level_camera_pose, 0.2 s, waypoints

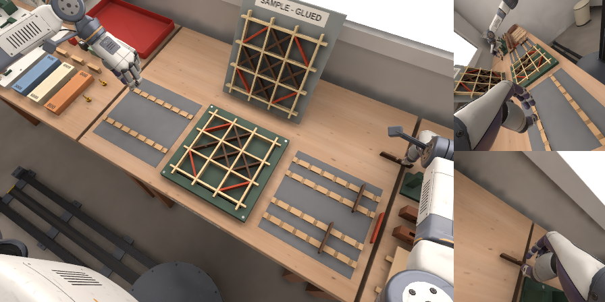R 459 700 318, 0 100 0, 62 0 79, 5, tips 15 33 124, 15 61 126, 7 44 74, -9 40 65, -21 39 59. L -316 602 529, 0 100 0, -86 0 50, 17, tips 15 -31 124, 24 -62 125, 6 -62 125, -10 -40 66, -21 -39 59. Camera 740, -5 89 45, 100 5 0
R615675330500600500562500579005t500500500i500500500m500500500r500500500l500500500 L421650382500600500414500550017t500500500i500500500m500500500r500500500l500500500

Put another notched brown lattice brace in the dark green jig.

R615678330500600500562500578005 L421650382500600500414500550016
